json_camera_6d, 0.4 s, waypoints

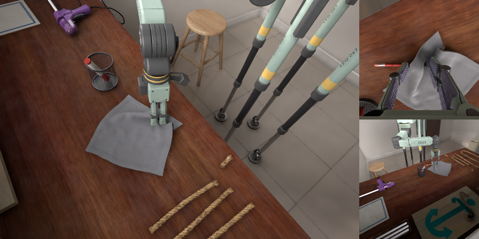R -69 -22 642, -9 58 81, 23 80 -55, 49. Camera 1312, 10 -53 -84
{"arm": {"position": [-0.069, -0.022, 0.642], "rotation": [0.969, -0.136, 0.206, 0.230, 0.800, -0.554], "gripper": 0.049}}

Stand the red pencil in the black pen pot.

{"arm": {"position": [-0.068, -0.019, 0.641], "rotation": [0.969, -0.137, 0.206, 0.231, 0.802, -0.551], "gripper": 0.046}}
